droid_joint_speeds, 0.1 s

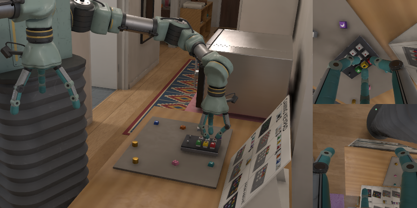R joints 109 39 -89 130 -106 110 146, 353 -144 320, 0 0 -100, 0 100 0, 142, tips 0 -82 147, 71 41 147, -71 41 147. L joints 71 59 -86 85 -126 91 13, 501 421 75, 0 0 -100, 97 23 0, 26, tips 0 21 146, 18 -10 146, -19 -11 147. Torso joints 503. Base. Camera 1136 -648 690, -59 71 -38, 76 65 4

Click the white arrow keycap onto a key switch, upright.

[0.00, 0.00, 0.00, 0.00, 0.00, 0.00, 0.00, 0.00, 0.000, 0.000, 0.000, 0.000, 0.000, 0.000, 0.000, 0.000, 0.000, -0.10, 0.49, -0.05, 0.33, 0.09, -0.22, -0.62, 0.80, 0.000, 0.000, 0.000, 0.000, 0.000, 0.000, 0.000, 0.000, 0.000, 0.000, 0.000, 0.000, 0.00]
